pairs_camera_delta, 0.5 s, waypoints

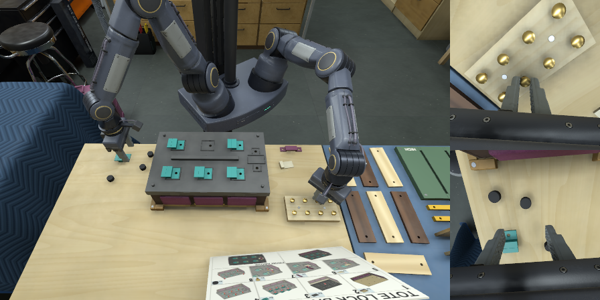R -353 5 819, 2 59 80, 0 80 -59, 58. L 323 167 776, 1 59 81, -69 -58 43, 14. Base. Camera 770, -1 -59 -81

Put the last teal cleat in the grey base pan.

R: position x=-72 y=+3 z=+79 rotation rx=+0.1 ry=-0.7 rz=-0.2 | L: position x=+0 y=+0 z=+1 rotation rx=+0.1 ry=+0.0 rz=+0.0 grip=-5 | base forward=+0 left=+0 turn_left=+0.0
